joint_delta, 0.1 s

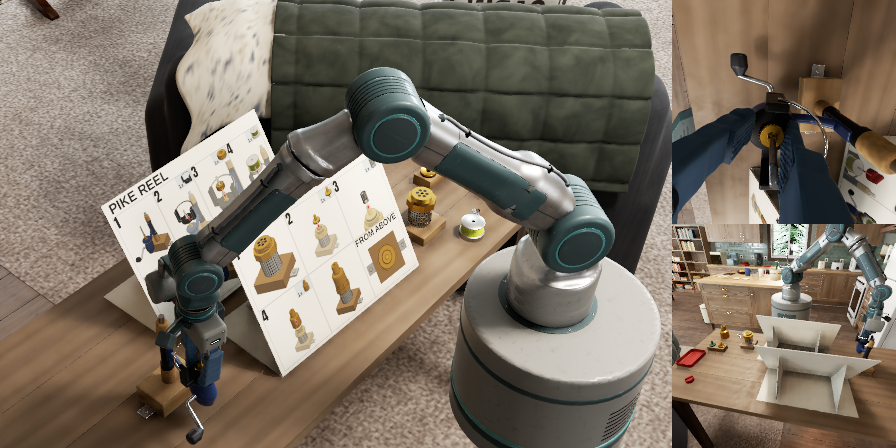R joints -57 46 90 -9 41 162, 390 509 145, 11 -1 -99, 98 -14 11, 31. Torso joints 263. Base. Camera -522 1134 1410, 52 -55 -66, -70 -71 3

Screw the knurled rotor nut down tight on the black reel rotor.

R501499503502495463506 B500500500
